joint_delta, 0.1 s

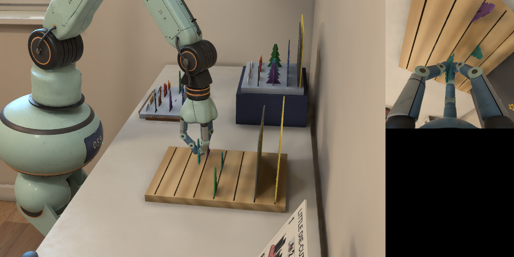R joints 23 28 107 5 38 -25, 428 -186 95, 0 0 -100, 100 -1 0, 0, tips 0 -8 146, 5 4 146, -5 5 146. Torso joints 282. Base. Camera 629 -1348 712, -17 89 -43, 98 17 -3

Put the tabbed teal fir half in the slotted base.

R471454557495489532530t500525484i472483474m528482475 B500500500
